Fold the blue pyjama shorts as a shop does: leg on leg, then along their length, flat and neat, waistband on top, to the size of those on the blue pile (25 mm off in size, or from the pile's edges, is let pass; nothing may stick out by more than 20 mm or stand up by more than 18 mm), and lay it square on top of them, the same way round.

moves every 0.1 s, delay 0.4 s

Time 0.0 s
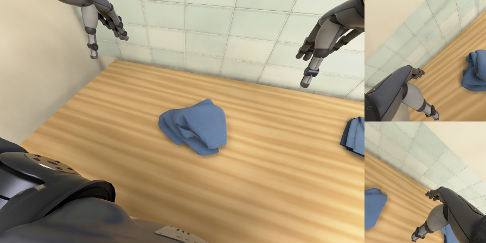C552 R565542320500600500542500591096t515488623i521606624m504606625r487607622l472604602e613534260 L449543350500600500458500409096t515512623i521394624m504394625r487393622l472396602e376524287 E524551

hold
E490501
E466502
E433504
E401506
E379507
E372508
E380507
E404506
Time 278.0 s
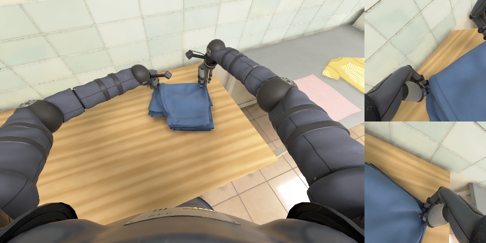C558 R522635394495595469491530595001t516534625i521549625m502549625r488546621l472549609e559570313 L465634387506599510501510401000t515456623i523444627m504459622r488453622l472451609e404577301 E500557

R500500502t500496499i500515500m500518501r499519501l499522501 Lt501511500i498492499m499475505r500485500l499482501
R501500503t499487500i500521500m500522501r500519500l501523500 L499500501t500520501i499487499m499476504r500483500l500480500
R500499503500500501500t499483501i499521499m501519499r501513499 Lt500524502i499488497m500480503r501490499
R500499502t499485500i499513499m501509499r501509499l502507499 L500499501i499489497m500486499r500491499
R500499502t500495500i499504499r500506500 L500499501t500505501m500490499l501497499
R501499502t500500501i500499500 L500499501500500501500t500499500m500491499r500496500
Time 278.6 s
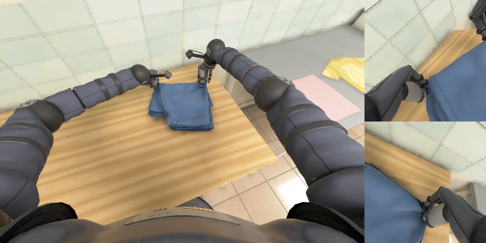C558 R522636394495595468491531595004t516536623i521554626m503555625r487555622l470559611e557569313 L465634387506599510501510401000t515455622i522441627m504454622r487444622l471444610e405577301 E500557

R500499501t500502501 L500500501t500495500i500495500m500497500r500501500l500501500
Rm500499500r500501500 Lt500489498i500502501m500503500l500502500
L500500500t501481495i500508500m500508499
Lt503472490i500516498m500511498
Lt500508502i501500501m500501501r500498500l500498500
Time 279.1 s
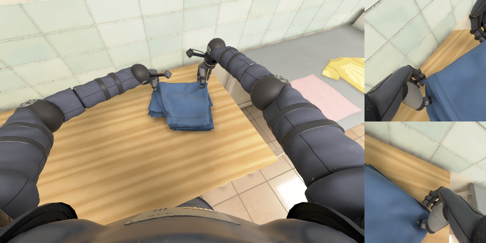C558 R522635395494595468491531595039t515519624i521573625m504573625r488571622l473574610e555568313 L464634388505599510501510401035t515478624i520426624m504428625r487431621l472429609e405577302 E500557

Li501498502
Lt498523506i500495502
Lt499510501
Lt500503500
hold
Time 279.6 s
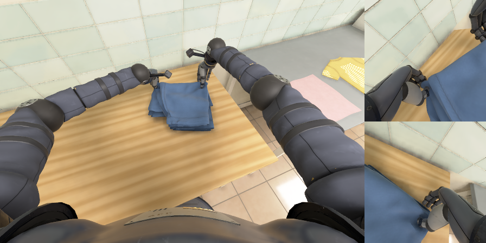C558 R522635395494595468491531595036t515521625i521572625m504572625r487573622l473575609e554568313 L464634388505599510501510401005t517455619i521435624m504435623r487432621l472430609e405577302 E500557

R500499500 L499500500
R501497500 L496499501
R501495500501499500500 L493498503
R501493500502499500500 L491497504500500499500
R501492500503500500500 L490496503
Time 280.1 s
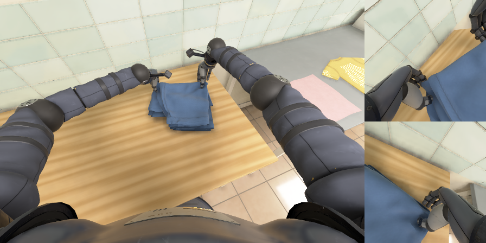C558 R522635395494595468491531595036t515521625i521572625m504572625r487573622l473575609e554568313 L464634388505599510501510401031t515476624i521430626m504431625r487430621l472428609e405577302 E500557

R500491500503500500500 L491495502
R500491498503500501500 L493494501
R500491497505500501500 L493492499499500500500
R501491496505500500500 L493491499498500500500e494490501
R500490495505500501500 L494489499498500500500
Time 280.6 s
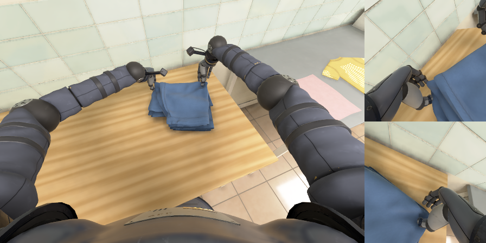C558 R523632396494596471491528596036t515521625i521572625m504572625r487573622l473575609e559568313 L460633389506599510501510401031t515476624i521430626m504431625r487430621l472428609e403576301 E500557

R500490494505500501500 L496488499498500500500
R500491494504501500500 L499489499497500500500
R500491495504501500500 L501490500497500500500
R500490496504501500500 L502490499497500500500
R499491495504501500500 L503490498497500500500
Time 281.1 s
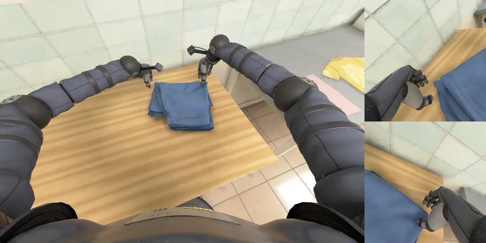C558 R523627394493598480490519598036t515521625i521572625m504572625r487573622l473575609e570569312 L456628389506600508501508400031t515476624i521430626m504431625r487430621l472428609e400573301 E500557

R499490495504501500500 L505489498498500500500
R499491495504501500500 L506490498498500500500
R500493496503501500500 L506492498498500500500
R499496498 L504496499
L502498500
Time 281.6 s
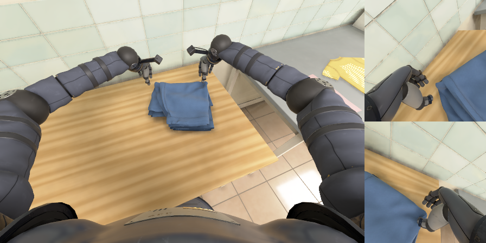C558 R523622392493599488492512599036t515521625i521572625m504572625r487573622l473575609e578568310 L457623389506600503501503400031t515476624i521430626m504431625r487430621l472428609e400569302 E500557

R500500500
hold
hold
Lt503498500i501497500m500499500
Lt526486498i501482500m500488503r500496501l500499500
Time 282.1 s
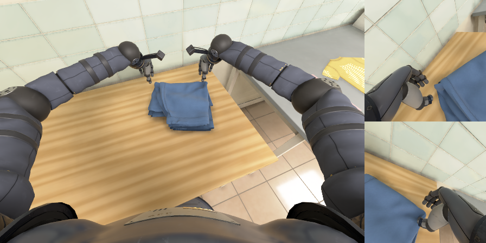C558 R522619390493599492493507600036t515521625i521572625m504572625r487573622l473575609e581567309 L459619388506600500501500400031t515476624i521430626m504431625r487430621l472428609e402568303 E500557

Lt546467487i503458494m500464503r499483502l497491500
Lt548449470i505439479m500433489r497450495l492474495
Lt524440457i505446472m501436480r496438482l490463487
Lt496447459i503472481r496445474l491461478
Lt486468475i501490492l495474481
Lt489487491i500495495m500490491
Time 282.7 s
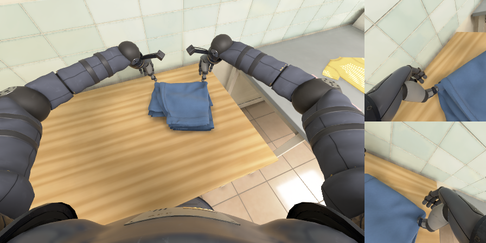C558 R522619390493599492493507599036t515521625i521572625m504572625r487573622l473575609e581567309 L459619388506600500501500400038t551457620i523401624m504408630r487420623l471423609e402568303 E500557

Lt494497500m500492492l499495495
Rt503501500i500503501m500501501 Li500499498l500498498
Rt526514498i501516501m500512503r500504501l499501500 Li500501500
Rt547534487i503546491m500537502r499520502l497508499 Lt501500500i500501500
Rt549553470i505557480m500557493r497541497l493522495 Li501496495
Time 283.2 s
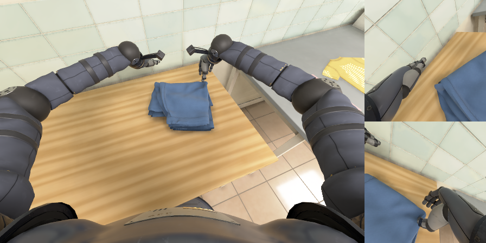C558 R522619390493599492493507599036t515521625i521572625m504572625r487573622l473575609e581567309 L459619388506600500501500400027t558397574i527358600m505350606r482356598l460379587e402568303 E500557

Rt525563457i505550475m500565476r496556484l489539483
Rt495555459i503525483m501540481r497546480l491538479
Rt484533475i501510492r498527483 Lt498499500
Rt487512493i500506493m500509491 Li500497496
Rt494503499m500506493r499508492l499503496 Li500501500
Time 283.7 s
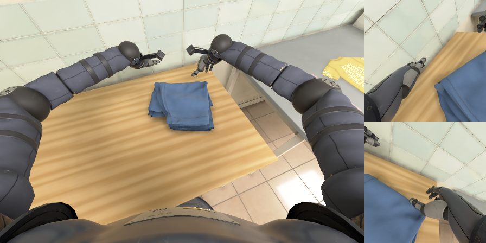C558 R522619390493599492493507599045t568560607i524623614m504618625r485602623l468589607e581567309 L459619388506600500501500400028t557397575i526361602m505346602r482355598l460377585e402568303 E500557

R499501498502501500500l499502497 L501501498501501500500t501500500i500497496
R498503493504501499500t498501500 L505503495503503500500
R496507487506501499500 L509507491505505500500t499500500
R494510482508501499500 L512511487508508500500t497499500
R494513480509502498500 L513514486510510499500
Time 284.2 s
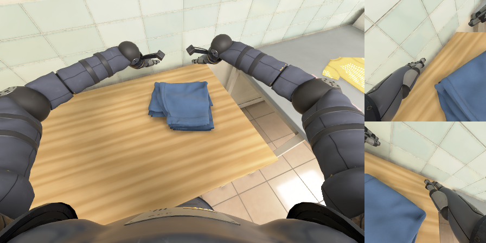C558 R522619390493599493493507600029t557603575i526643597m504652603r482642600l461622587e581567309 L459619388506600500501500400027t556396574i526361602m505346602r482355598l460377585e402568303 E500557

R493515481510502498500t501500500 L513515486511510499500t496498500i500501500
R494517483511501498500 L511517488511510500500t501500500i500497496
R495517486511501499500 L509518490510510500500
R496516489509502499500 L507517492509509499500
R497513493507502499500t498501500e500504498 L504514494507507499500t502501500
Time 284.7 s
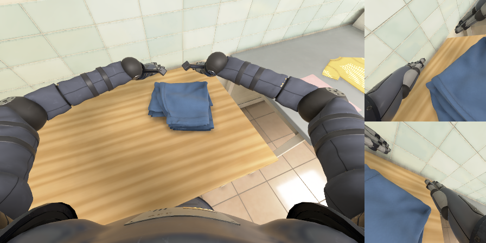C558 R520623384495600505496495600029t556604575i526643596m504653602r482645598l460623585e586572305 L464624383507599512489512401028t554396575i526359600m505346602r482355598l460377585e398572300 E500557

R494511495506500499500e497482509 L502511496506506499500t501500500i500501500
R495510496506500499500e494457519 L502511497506505499500i501498497
R500513497504501499500t500500499e485449523 L501515498505504500500t499500500i501497496
R503518499503501500500t501500500e476454521 L500519499503504500500
R503521500501501500500e470466517 L500523499502502500500
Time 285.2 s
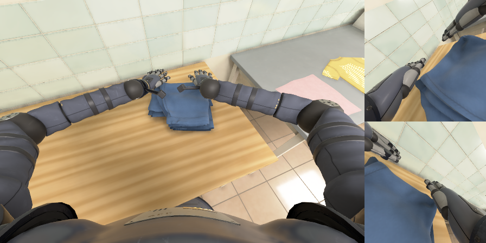C558 R517633377499597525499475597030t556604575i526643596m504653602r482645598l460623585e588579301 L469633378511595529472531409028t556396574i526359600m505346602r482355598l460377585e394580293 E500557

R502522500e471479512 L500525499i500497496
R501520500t499500500e475488508 L501522500
R501516500e481493505 L500516500
R501509500e488497503 L500510500
Re496498501
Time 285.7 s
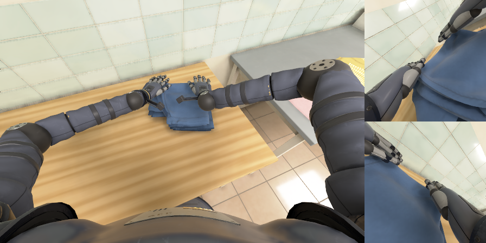C558 R517642377500595531499469595030t556604574i526643596m504653602r482645598l460623585e579557312 L470643378513593534466537414028t555396574i527360601m505346602r482355598l460377585e395587289 E500557

Li500497495
Li500500499
Li501496494
R500502499 L500501499i501499497
R500504499 L500503499i501495491
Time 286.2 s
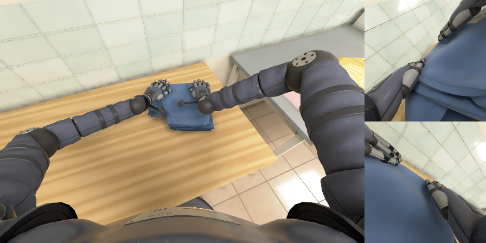C558 R517648377500595531500469595029t555604574i526643596m504653602r482645598l460623585e570553314 L470649378514593535466537414028t555396574i526359601m505346602r482355598l460377585e398591288 E500557

R500505499501500500500 L500505499i500499498
R500505499 L500505500i500498496
R500505499 L500504500i500499500
R500505499 L500504499
R500505499 L500505499i500501501m500501501
R499505499 L500505500
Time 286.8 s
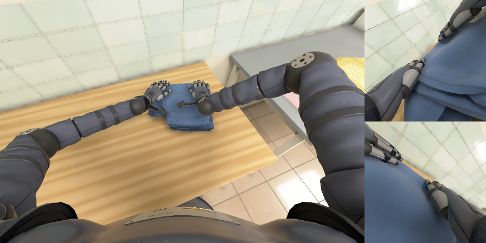C558 R517649376500595531500469595030t555604574i526643596m504653602r482645597l460623585e570554314 L470650378513593535466537413030t555396574i527357596m505346601r482355598l460377585e398592288 E500557

R500505499 L500505500
R500505499i501499502 L500505499t501500500i500501501
R500505499
R500504499 L500504499
R500504500i500497503r500498502 L500505499i500502503
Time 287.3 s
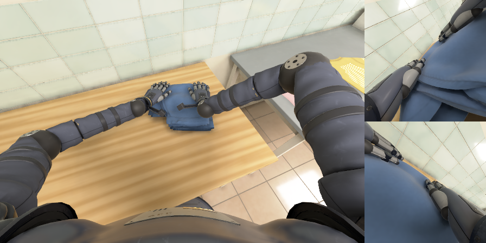C558 R517651376500595532499468595030t555604574i526644595m504653602r482645597l460623585e567554315 L470652378514593535466537414030t555396574i527356596m505347602r482355598l460377585e399593287 E500557

Ri500497503
R501504499
Rt501500500i499498503r500497503 Lt500501501i500503504
hold
Ri499497504r500497504 Li500504504
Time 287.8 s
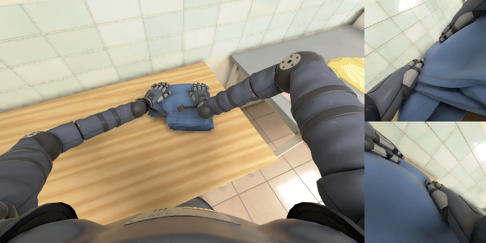C558 R517653376500595533499467595030t555604574i527645596m504653602r482646596l460623585e564554316 L470653378514593535467538414030t556396574i527355595m504347602r482355598l460377585e399594287 E500557

Rr500497504e489494502 Lt500501501i500504504
Ri499496504l500499501 Li500504504
Rr499496505
Lt501501501
Rt499500500
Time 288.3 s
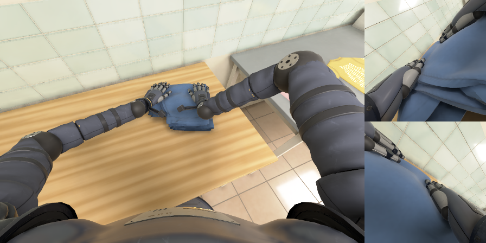C558 R517653376500594533499467594030t556604574i527644596m505653602r483646596l460623585e564554316 L470653378514592535467538414030t555396574i527356596m504347602r482355598l460377585e399594287 E500557

Rr499496504
R500499499l500501500 L499501499499501501500
R500493499497500500500e509493499 L499495499t500500501
R501485500e514493499 L500488499t499500501
R501479501498501501500e517488498 L500481500t497499500
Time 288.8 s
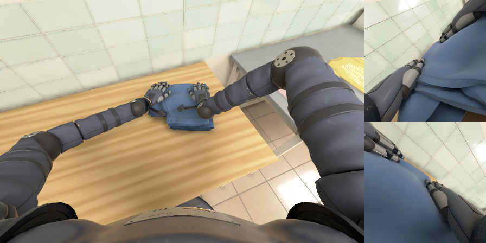C558 R517653376500594533499467594030t556604574i527643597m504653602r483646597l460622585e561552316 L470653378514592535467538414030t555396574i526356596m504347602r482355598l460377585e399594287 E500557

R504476500498501501500i500501499r500501499l500501499e519487498 L504478500500501501500t499499500
R509476500497500500500i501502498r500502497e524489496 L510479500t501500499i500498498
R515480500i501502497r501503497l500501498e528491494 L518482501e502493504
R521483500498500500500e529493492 L525486501i500498497e512498511
R523488500497500500500i500501499e529497491 L526492501t501500500
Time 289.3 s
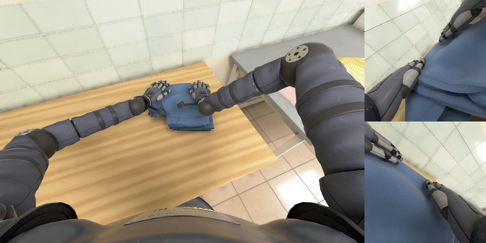C558 R517647376500595530500470595028t555604574i526641600m504653602r482642601l460623585e566549315 L469648377514593534466537414028t554396575i527359600m504347602r482355598l460377585e396591288 E500557

R522492500l500501499e529502490 L525496501i500499499
R523496499498500500500l500501499e528505489 L524500501
R525497499498500500500e527505488 L524500501
R523498500l500501498e525506489 L522500501
R518499500499500500500e520509489 L517499501
